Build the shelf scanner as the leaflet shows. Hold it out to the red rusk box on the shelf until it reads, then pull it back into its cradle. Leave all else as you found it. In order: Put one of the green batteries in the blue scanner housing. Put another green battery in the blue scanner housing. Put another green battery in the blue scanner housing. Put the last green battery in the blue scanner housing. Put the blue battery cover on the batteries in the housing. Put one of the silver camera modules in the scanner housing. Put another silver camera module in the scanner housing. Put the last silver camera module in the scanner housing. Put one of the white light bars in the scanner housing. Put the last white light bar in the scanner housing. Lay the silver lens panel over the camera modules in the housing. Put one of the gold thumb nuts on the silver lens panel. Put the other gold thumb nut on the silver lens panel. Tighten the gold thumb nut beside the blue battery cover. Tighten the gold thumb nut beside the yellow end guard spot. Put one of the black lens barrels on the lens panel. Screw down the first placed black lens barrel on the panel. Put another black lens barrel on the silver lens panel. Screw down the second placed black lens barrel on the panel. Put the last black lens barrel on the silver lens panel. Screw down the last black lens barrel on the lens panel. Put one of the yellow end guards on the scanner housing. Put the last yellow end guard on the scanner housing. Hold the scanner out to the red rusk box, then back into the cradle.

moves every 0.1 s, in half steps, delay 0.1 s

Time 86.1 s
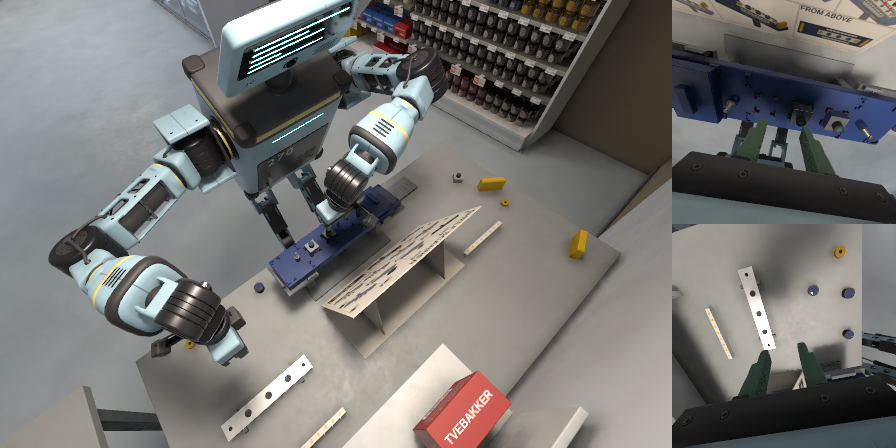C556 R437664288500600500437500577038e370627322 L491671370482596521421498439046e543602417

L605498571493518499500e579484589
L603500573493518499500e574490595
L603500573494518498500
L603504573494520498500
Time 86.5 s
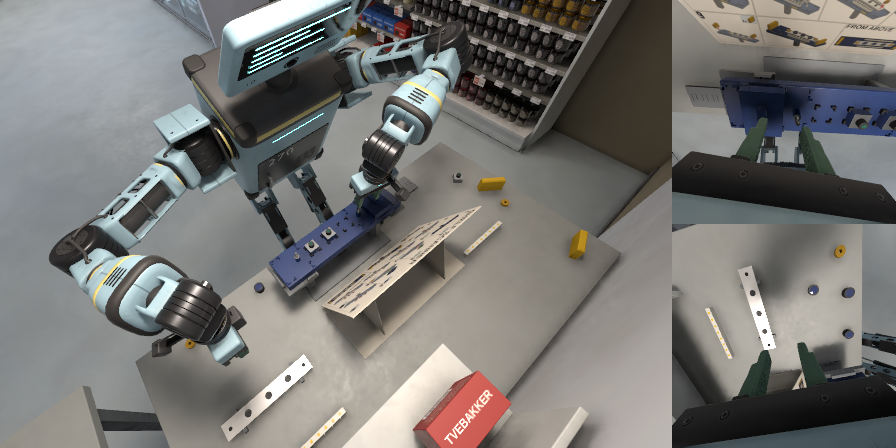C556 R437664288500600500437500577038e370627323 L513670385485598516413495451046e561599436

L606510572493520496500
L605514571493520496500
L603518570494518498500e540526608
L600526570494518498500e530526608
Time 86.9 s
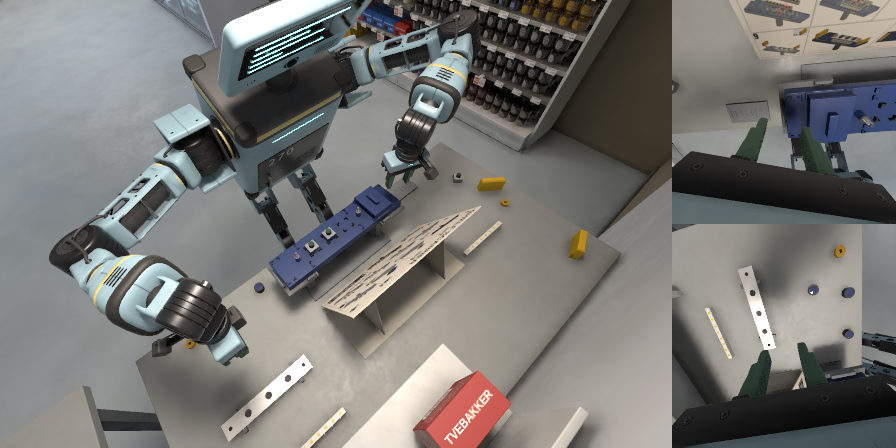C556 R437664288500600500437500577038e370627323 L533672399489599512407494463046e573603459

L600532570493520496500
L600536567494520495500
L597542568495518496500
L596546566495518496500
